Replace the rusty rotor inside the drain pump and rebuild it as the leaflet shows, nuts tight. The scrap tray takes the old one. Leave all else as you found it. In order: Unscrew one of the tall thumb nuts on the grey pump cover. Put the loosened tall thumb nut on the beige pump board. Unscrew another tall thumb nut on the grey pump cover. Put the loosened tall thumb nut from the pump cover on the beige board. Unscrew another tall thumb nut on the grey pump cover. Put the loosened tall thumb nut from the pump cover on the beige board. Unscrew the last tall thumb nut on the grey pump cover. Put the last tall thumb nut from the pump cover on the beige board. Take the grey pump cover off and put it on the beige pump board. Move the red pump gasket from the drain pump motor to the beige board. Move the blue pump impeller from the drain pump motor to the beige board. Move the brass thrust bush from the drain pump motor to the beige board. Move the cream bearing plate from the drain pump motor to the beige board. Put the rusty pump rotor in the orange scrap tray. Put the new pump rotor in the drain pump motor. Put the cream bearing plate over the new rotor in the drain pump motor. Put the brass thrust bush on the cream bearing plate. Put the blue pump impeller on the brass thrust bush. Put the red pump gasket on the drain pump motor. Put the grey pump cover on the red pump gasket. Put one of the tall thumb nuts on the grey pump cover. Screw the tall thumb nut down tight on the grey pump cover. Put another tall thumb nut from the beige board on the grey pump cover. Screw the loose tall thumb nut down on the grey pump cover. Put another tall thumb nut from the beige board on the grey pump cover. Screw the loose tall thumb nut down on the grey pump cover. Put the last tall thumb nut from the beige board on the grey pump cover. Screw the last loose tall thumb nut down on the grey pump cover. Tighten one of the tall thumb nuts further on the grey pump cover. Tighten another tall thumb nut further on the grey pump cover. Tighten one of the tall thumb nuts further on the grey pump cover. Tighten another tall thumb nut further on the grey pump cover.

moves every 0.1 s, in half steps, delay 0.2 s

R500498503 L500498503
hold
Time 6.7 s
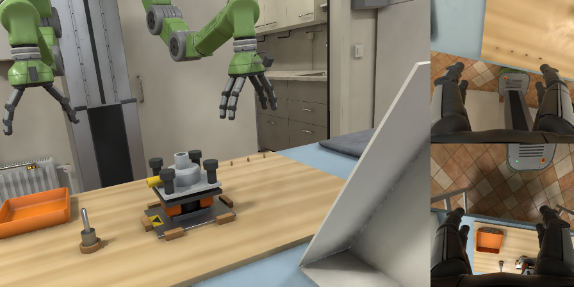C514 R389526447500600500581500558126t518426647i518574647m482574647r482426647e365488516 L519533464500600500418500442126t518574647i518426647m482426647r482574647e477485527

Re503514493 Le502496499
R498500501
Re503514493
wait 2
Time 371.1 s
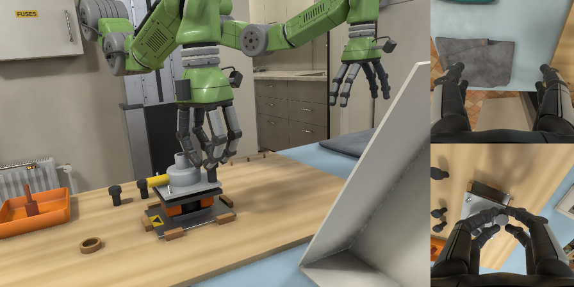C514 R493537380500600500587500450010t518487647i518513647m482513647r482488647e450490443 L590530459500600500408500460126t518574647i518426647m482426647r482574647e534487509

R498498501500382500500
R498498501500384500500
R498498501500384500500
R497498502500384500500
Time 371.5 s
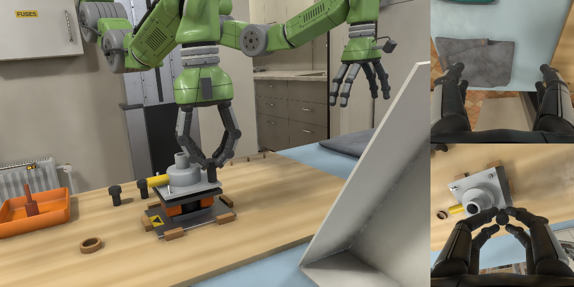C514 R493537380500600500593500537010t518487647i518513647m482513647r482487647e450488443 L591531459500600500408500460126t518574647i518426647m482426647r482574647e534487509

R497500502500384500500
R498498501499382498500
R498498501499382498500
R497500502500384500500
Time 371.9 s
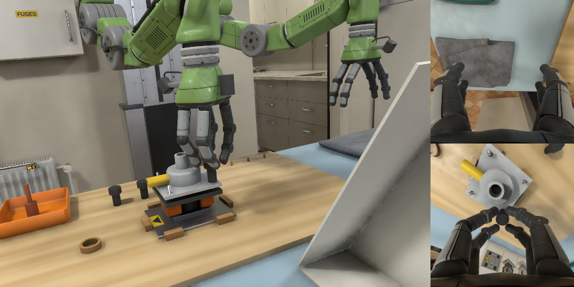C514 R493537380500600500519500598010t518487647i518513647m482513647r482487647e450486443 L591531459500600500408500460126t518574647i518426647m482426647r482574647e534487509

R497498502500384500500
R497498502500384500500
R497498502500382500500
R497498502499382498500
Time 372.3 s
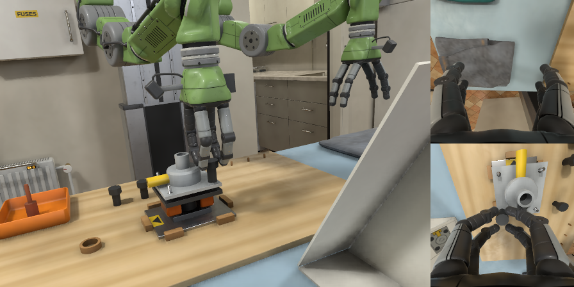C514 R493537380500600500445500584010t518487647i518513647m482513647r482487647e449484444 L591531459500600500408500460126t518574647i518426647m482426647r482574647e534487509

R498498501499382498500
R498498501500384500500
R498498501500384500500
R498504501500382500500
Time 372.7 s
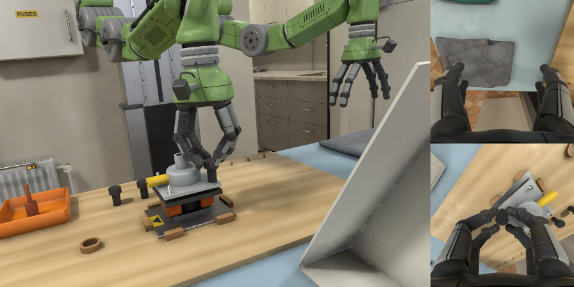C514 R493537380500600500400500509010t518487647i518513647m482513647r482487647e449481444 L590531459500600500408500460126t518574647i518426647m482426647r482574647e534487509

R498508501500382500500
R497508502500384500500
R497508502499392498500
R497504502499432498500
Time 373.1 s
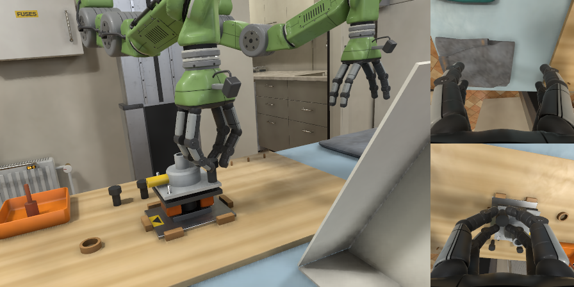C514 R493539380500600500438500421010t518487647i518513647m482513647r482487647e449479444 L591531459500600500408500460126t518574647i518426647m482426647r482574647e534487509

hold
hold
hold
R498498501500500500500t500505500i500495500m500495500r500505500
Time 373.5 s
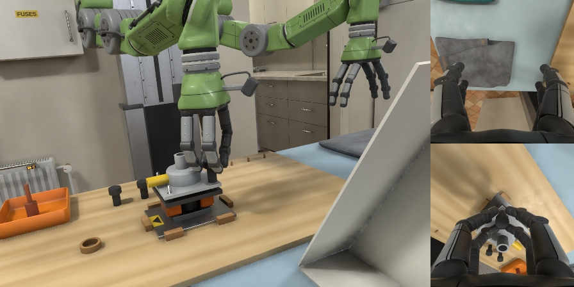C514 R493539380500600500464500407010t518487647i518513647m482513647r482487647e449478444 L590531459500600500408500460126t518574647i518426647m482426647r482574647e534487509

hold
Rt500506500i500495500m500495500r500505500
Rt500506500i500494500m500494500r500505500
R497498502500512500500t500504498i500495498m500495498r500505498
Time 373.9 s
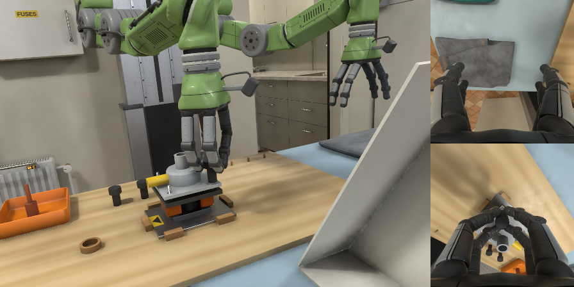C514 R493539380500600500465500406001t518492647i518509647m482509647r482491647e449478444 L591531459500600500408500460126t518574647i518426647m482426647r482574647e534487509

R496498501500532500500t500517491i500475487m500475487r500525487
R497498500500560500500t500530480i500459469m500460469r500540470
R497498500500590500500t500535475i500454460m500454460r500546461
R497498502500608500500t500534475
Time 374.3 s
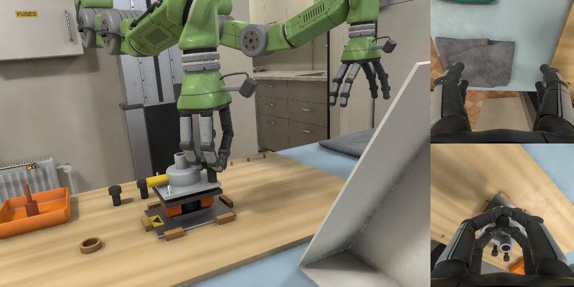C514 R493539380500600500443500418000t518495646i518505646m482505646r482495646e449479444 L591531459500600500408500460126t518574647i518426647m482426647r482574647e534487509

R497498502500614500500r500544462
R498498501499616498500
R498498501499614498500
R497498502500614500500
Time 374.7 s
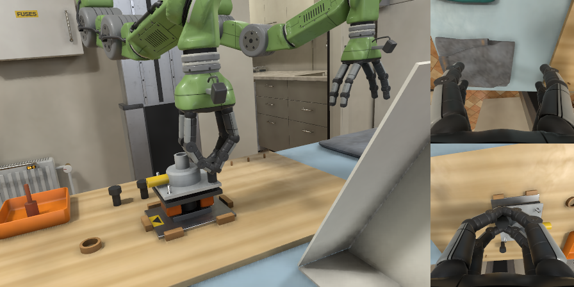C514 R493540380500600500401500489000t518496646i518505646m482505646r482496645e449482444 L591531459500600500408500460126t518574647i518426647m482426647r482574647e534487509

R498498501500614500500
R498498501500614500500
R497498502500614500500
R497498502500614500500
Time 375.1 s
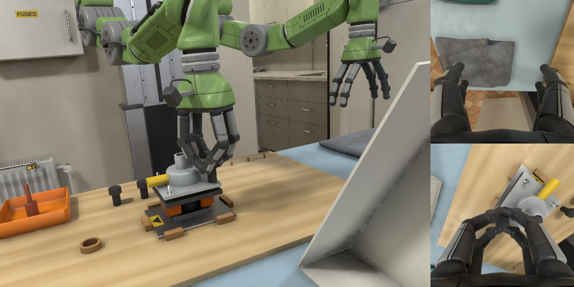C514 R493540380500600500435500576000t518496646i518505646m482505646r482496645e449485444 L591531459500600500408500460126t518574647i518426647m482426647r482574647e534487509

R498498501500616500500
R498498501500616500500
R497498502500614500500
R498498501500614500500
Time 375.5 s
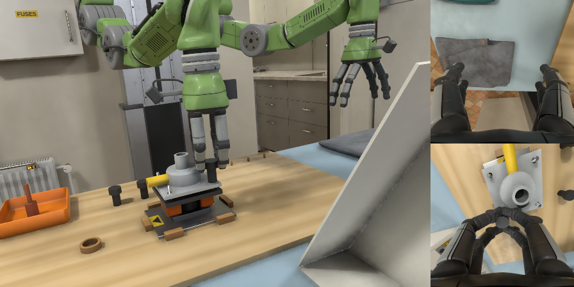C514 R493540380500600499507501600000t518496646i518505646m482505646r482496645e449487444 L591531459500600500408500460126t518574647i518426647m482426647r482574647e534487509

R498498501500614500500
R497498502500614500500
R497498502500614500500
R497498502500614500500
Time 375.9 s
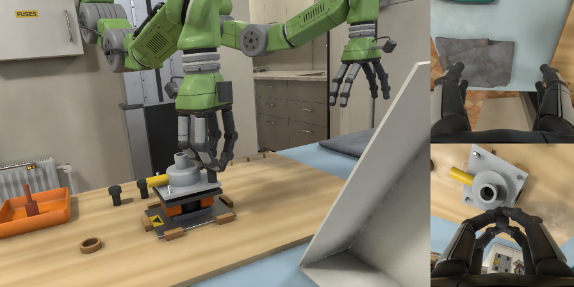C514 R493540380499600500586501550000t518496646i518505646m482505646r482496645e450489444 L590531459500600500408500460126t518574647i518426647m482426647r482574647e534487509

R497498502499616498500
R497498502499616498500
R497498502502614499500
R498498501502614499500
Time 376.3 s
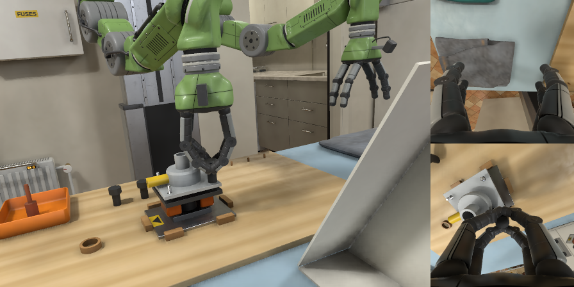C514 R493540380500600500597500477000t518496646i518505646m482505646r482496645e450490444 L591531459500600500408500460126t518574647i518426647m482426647r482574647e534487509

R498498501500614500500
R497498502500614500500
R496498501500614500500
R496498501500590500500
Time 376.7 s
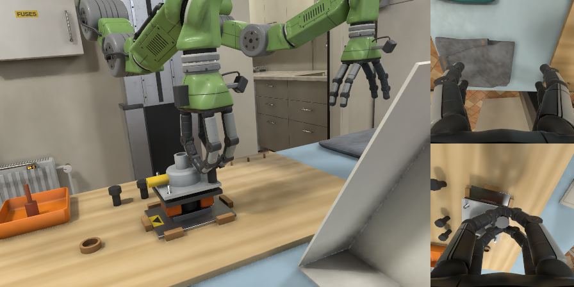C514 R493540380500600501535501406000t518496646i518505646m482505646r482496645e450491443 L591531459500600500408500460126t518574647i518426647m482426647r482574647e534487509

R497498502500544500500
hold
hold
R498498501499492498500t500531478i500458465m500457465r500541466
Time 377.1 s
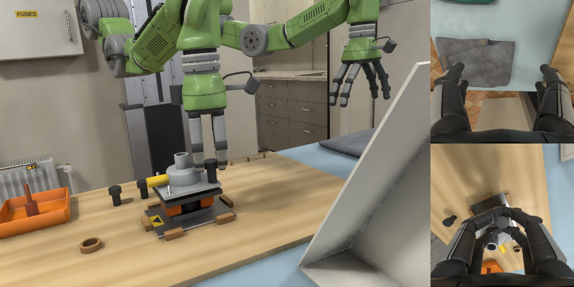C514 R493540380500600501505501400000t519496646i518505646m482505646r482496645e450491443 L591531459500600500408500460126t518574647i518426647m482426647r482574647e534487509

R498496501499478498500t500523485i500467476m500467476r500532477
R496492501500440500500t500505496i500489493m500488493r500510494
R496490501498402501500t500493500i500506500m500506500r500493500
R497488502500386500500t500491501i500508501m500508501r500491501
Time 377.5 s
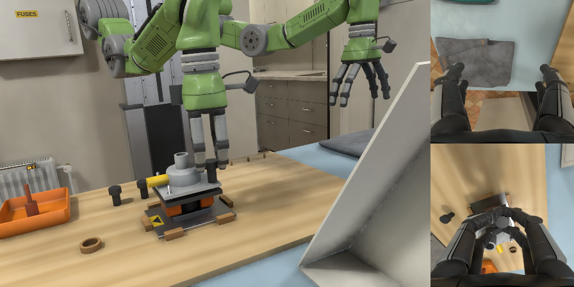C514 R493539380500600501528500404000t519495646i518505646m482505646r482495646e450491443 L590531459500600500408500460126t518574647i518426647m482426647r482574647e534487509

R497488502500382500500
R497492502500382500500
R497498502500384500500
R498498501500384500500
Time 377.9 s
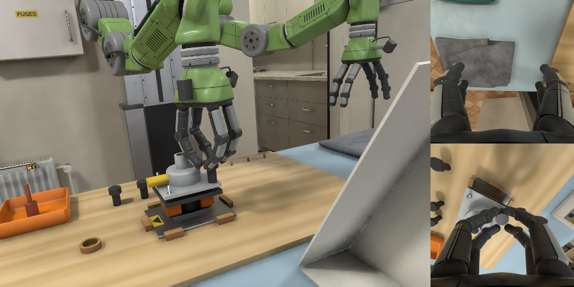C514 R493537380500600500592500460010t519487646i518512647m482512647r482487646e450490443 L591531459500600500408500460126t518574647i518426647m482426647r482574647e534487509

R498500501500382500500
R498498501500382500500
R497498502500384500500
R497498502500384500500
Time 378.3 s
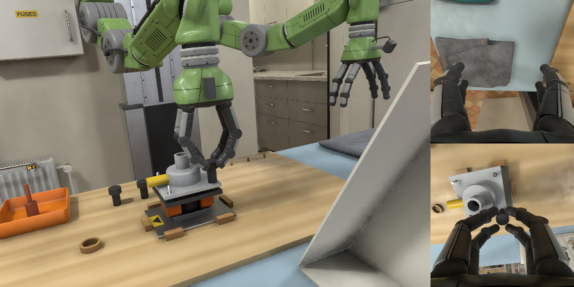C514 R493537380500600500588500547010t519487647i518513647m482513647r482487646e450488443 L591531459500600500408500460126t518574647i518426647m482426647r482574647e534487509

R497498502500384500500
R498498501500384500500
R498500501500382500500
R498498501500382500500
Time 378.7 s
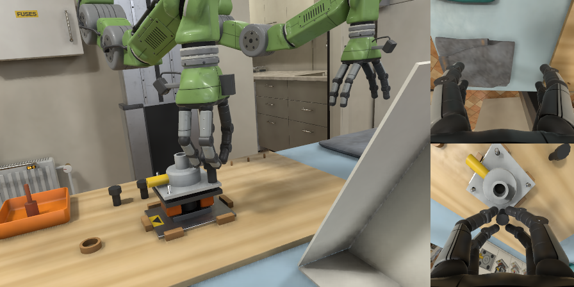C514 R493537380500600500520500598011t519487647i518513647m482513647r482487646e450486443 L590530459500600500408500460126t518574647i518426647m482426647r482574647e534487509

R497498502499382498500
R497498502499384498500
R497500502500384500500
R498498501500384500500
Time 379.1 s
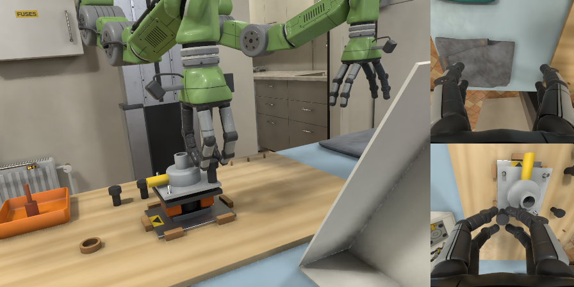C514 R493537380500600500436500577011t519487647i518513647m482513647r482487646e449484444 L591531459500600500408500460126t518574647i518426647m482426647r482574647e534487509

R498498501500384500500
R498498501500382500500
R497500502499382498500
R498502504499384498500
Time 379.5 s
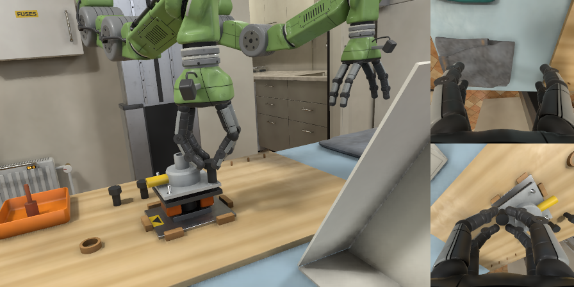C514 R493537380500600500400500498011t519487647i518513647m482513647r482487646e450481444 L591531459500600500408500460126t518574647i518426647m482426647r482574647e534487509

R497506502500384500500
R498510501500384500500
R498508501500392500500
R498504501500432500500
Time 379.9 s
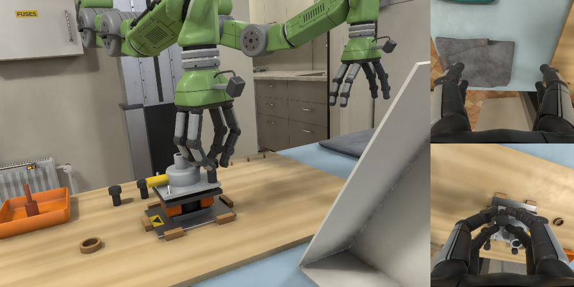C514 R493539380500600500438500421011t519487647i518513647m482513647r482487646e449479444 L590530459500600500408500460126t518574647i518426647m482426647r482574647e534487509

hold
hold
hold
Rt500505500i500495500m500495500r500505500
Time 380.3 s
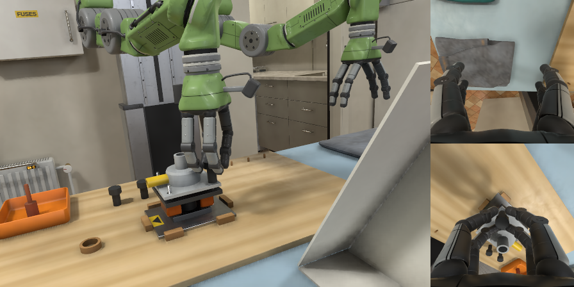C514 R493540380500600500464500407011t519487647i518513647m482513647r482487646e449478444 L591531459500600500408500460126t518574647i518426647m482426647r482574647e534487509

hold
Rt500505500i500494500m500494500
Rt500505500i500494500m500494500r500505500
R496498501500510500500t500505500r500505500
R496498501500530500500t500503499i500495498m500494498r500505498
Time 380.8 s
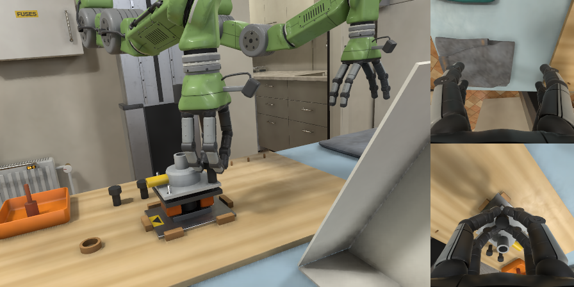C514 R493540380500600500464500407000t519492647i518508647m482508647r482491647e449478444 L590531459500600500408500460126t518574647i518426647m482426647r482574647e534487509

R496498501500560500500t500515493i500477488m500478488r500522489
R497498502500592500500t500525485i500465476m500465476r500534477
R498498501499608498500t500530480i500459468m500459468r500540470
R498500501500614500500t500532477i500457464m500456464r500542466
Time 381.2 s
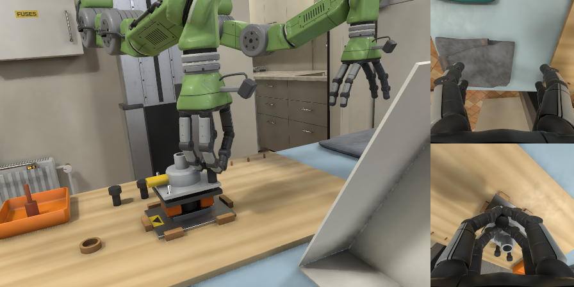C514 R493540380500600501428500431000t519495647i518505646m482505646r482495646e449480444 L591531459500600500408500460126t518574647i518426647m482426647r482574647e534487509

R498498501500616500500t499534474i500454459m500454459r500544461
R498498501500614500500
R498498501500614500500
R498498501500614500500t500533475
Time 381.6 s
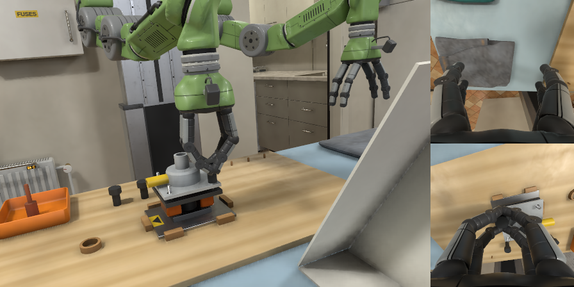C514 R493540380500600500401500511000t518496646i518505646m482504646r482496645e449483444 L590530459500600500408500460126t518574647i518426647m482426647r482574647e534487509

R497498502498616501500
R497498502498616501500
R497498500500614500500
R497498500500614500500
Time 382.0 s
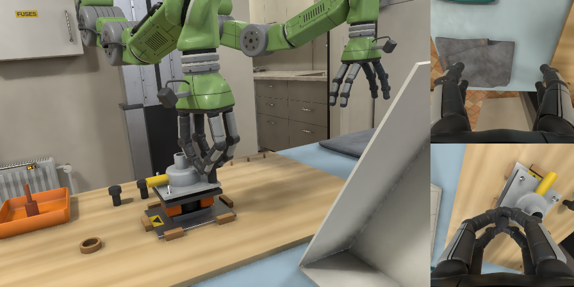C514 R493540380500600499444500583000t519496646i518505646m482504646r482496645e449486444 L591531459500600500408500460126t518574647i518426647m482426647r482574647e534487509

R497498500500614500500
R497498500500614500500
R496498501500616500500
R497498500500614500500
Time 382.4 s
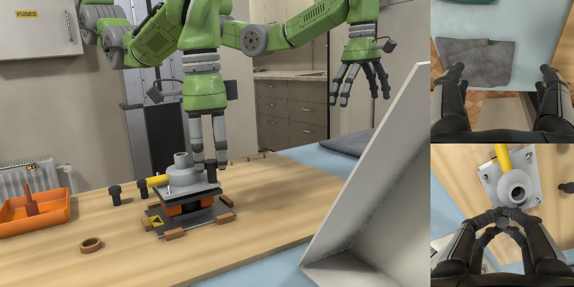C514 R493540380500600500517500599000t519496646i518505646m482505646r482496645e450487443 L591531459500600500408500460126t518574647i518426647m482426647r482574647e534487509

R498498501500614500500
R497498502500614500500
R496498501500614500500
R496498501500616500500
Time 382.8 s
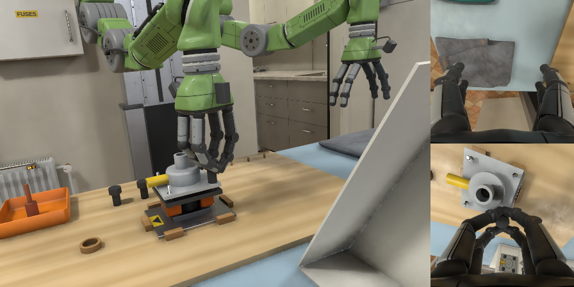C514 R493540380499600500591500541000t519496646i518505646m482504646r482496645e450489443 L591531459500600500408500460126t518574647i518426647m482426647r482574647e534487509

R497498502500614500500
R498498501500614500500
R498498501499614498500
R497498502499614498500
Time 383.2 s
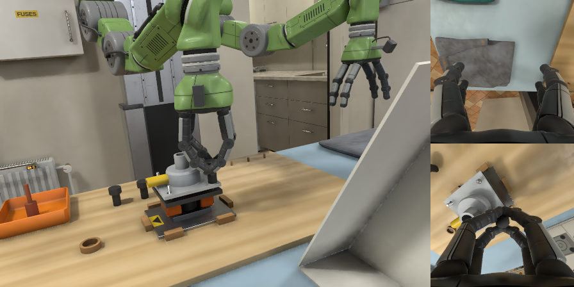C514 R493540380499600501594501466000t519496646i518505646m482504646r482496645e450490443 L591531459500600500408500460126t518574647i518426647m482426647r482574647e534487509

R496498501500614500500
R497498500500614500500
R498498501500590500500
R497498502500544500500
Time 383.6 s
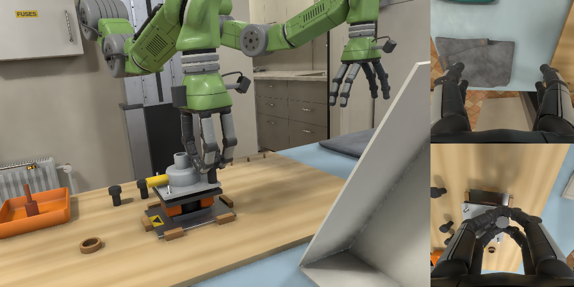C514 R493540380500600500535500406000t519496646i518505646m482504646r482496645e450491443 L591531459500600500408500460126t518574647i518426647m482426647r482574647e534487509

hold
hold
Rt499531478i500457464m500457464r500541466
Rt499522486i500467476m500467476r500532478
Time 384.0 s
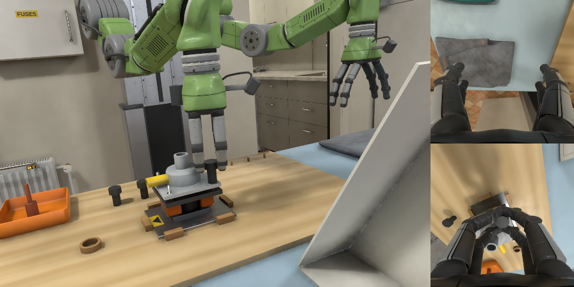C514 R493540380500600500505500400000t519496646i518505646m482504646r482496645e450491443 L591531459500600500408500460126t518574647i518426647m482426647r482574647e534487509

Rt500503496i500491493m500491493r500508494
Rt500489501i500510500m500510500r500490501
Rt500488501i500513501m500512501r500488501
hold
Rm500507501r500492501
Rr500494501
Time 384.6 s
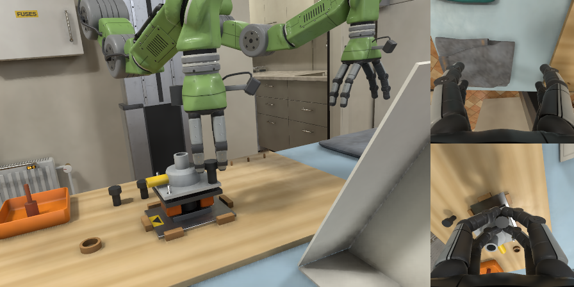C514 R493540380500600500506500400011t519486646i518513646m482513646r482488646e450491443 L591531459500600500408500460126t518574647i518426647m482426647r482574647e534487509

R497498502i500501500r500494501
R497494502
R497490502r500495502
R497484502
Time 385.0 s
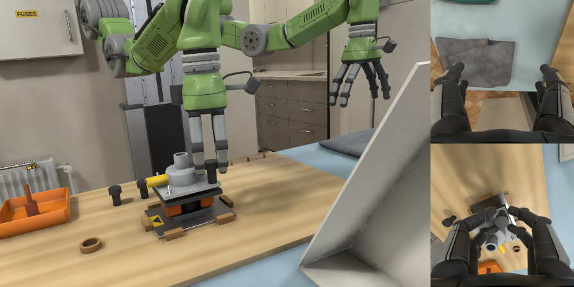C514 R493539380500600500506500400018t519483647i518517647m482517647r482484646e450491443 L591531459500600500408500460126t518574647i518426647m482426647r482574647e534487509

R497478502r500499501
R497472502r500502500
R496468501500496500500r500503499
R487470506500478500500
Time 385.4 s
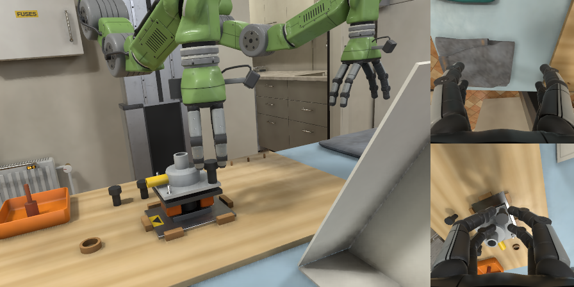C514 R493536380500600500506500400019t519483647i518517647m482517647r482480648e450490443 L590531459500600500408500460126t518574647i518426647m482426647r482574647e534487509

R476476512500456500500
R463486517500434500500
R453492521500416500500
R447498523501404502500
